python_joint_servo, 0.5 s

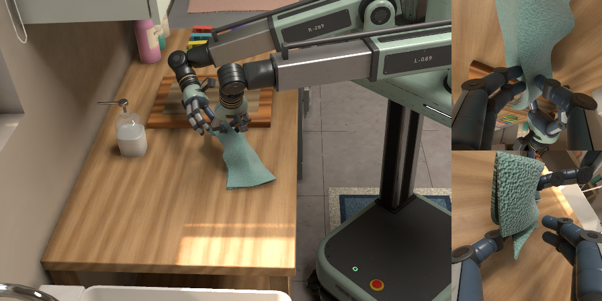R joints 37 77 168 59 -102 -68, 573 -313 69, 26 86 -44, 75 10 65, 39, tips 0 -29 145, 12 27 147, -12 28 146. L joints -29 91 208 26 -91 -168, 553 -238 106, -21 -39 -90, 94 -32 -8, 11, tips 0 18 145, 12 -13 146, -12 -7 148. Torso joints 682. Camera 1302 800 1051, -45 -64 -62, -77 63 -9
right.servo_j([0.652, 1.341, 0.168, 1.035, -1.779, -1.182])
right.gripper.move(0.039)
right.move_thumb(0.000, -0.029, 0.145)
right.move_index(0.012, 0.027, 0.147)
right.move_middle(-0.012, 0.028, 0.146)
left.servo_j([-0.509, 1.593, 0.208, 0.460, -1.581, -2.936])
left.gripper.move(0.011)
left.move_thumb(0.000, 0.018, 0.145)
left.move_index(0.012, -0.013, 0.146)
left.move_middle(-0.012, -0.007, 0.148)
torso.move(0.682)

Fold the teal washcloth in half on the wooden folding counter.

right.servo_j([0.680, 1.354, 0.131, 1.100, -1.710, -1.232])
right.gripper.move(0.032)
right.move_thumb(0.000, -0.025, 0.145)
right.move_index(0.012, 0.025, 0.146)
right.move_middle(-0.012, 0.026, 0.146)
left.servo_j([-0.509, 1.593, 0.208, 0.460, -1.581, -2.935])
left.gripper.move(0.000)
left.move_thumb(0.000, 0.010, 0.142)
left.move_index(0.012, -0.009, 0.145)
left.move_middle(-0.012, 0.001, 0.144)
